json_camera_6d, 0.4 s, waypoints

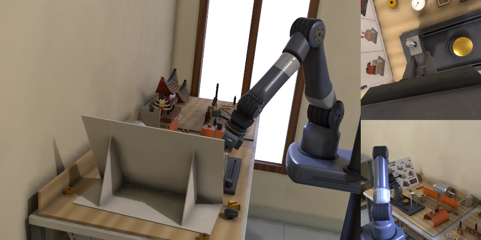R 118 136 1441, -48 81 33, 21 -26 94, 19. Base. Camera 634, 9 -95 -28
{"arm": {"position": [0.118, 0.136, 1.441], "rotation": [-0.850, -0.525, 0.045, 0.208, -0.257, 0.944], "gripper": 0.019}, "base": [0.000, 0.000, 0.000]}

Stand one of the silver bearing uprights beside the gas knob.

{"arm": {"position": [0.119, 0.136, 1.441], "rotation": [-0.850, -0.524, 0.045, 0.209, -0.258, 0.943], "gripper": 0.035}, "base": [0.000, 0.000, 0.000]}
